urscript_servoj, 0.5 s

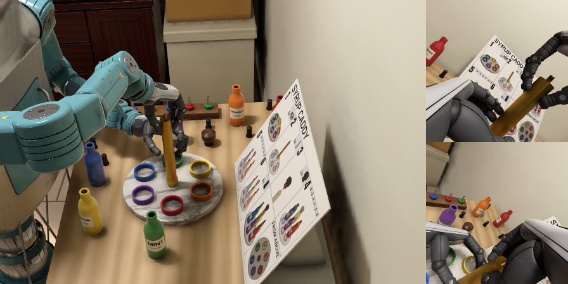R joints 108 7 -101 104 68 -53 57, 416 118 209, 0 0 -100, 62 79 0, 17, tips 16 30 124, 22 61 125, 4 63 125. L joints -15 30 -21 124 -45 -10 151, 416 120 133, 48 -87 -5, -87 -48 0, 36, tips 15 -21 124, 21 -72 125, 4 -72 125. Torso joints 323. Base. Camera 789 -874 1026, -20 74 -64, 97 23 -4
servoj([1.8907, 0.1188, -1.7704, 1.8154, 1.1860, -0.9259, 0.9908]) # right
rq_move(211) # right
set_thumb([0.016, 0.030, 0.124]) # right
set_index([0.022, 0.061, 0.125]) # right
set_middle([0.004, 0.063, 0.125]) # right
servoj([-0.2544, 0.5269, -0.3678, 2.1696, -0.7875, -0.1710, 2.6414]) # left
rq_move(160) # left
set_thumb([0.015, -0.021, 0.124]) # left
set_index([0.021, -0.072, 0.125]) # left
set_middle([0.004, -0.072, 0.125]) # left
set_torso([0.323])
set_base([0.000, 0.000, 0.0000])

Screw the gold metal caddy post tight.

servoj([1.9021, 0.0327, -1.7788, 1.8315, 1.0731, -1.1449, 1.4176]) # right
rq_move(250) # right
set_thumb([0.019, 0.049, 0.118]) # right
set_index([0.021, 0.050, 0.121]) # right
set_middle([0.004, 0.057, 0.123]) # right
servoj([-0.2606, 0.5117, -0.3602, 2.1537, -0.7966, -0.1522, 2.6411]) # left
rq_move(159) # left
set_torso([0.328])
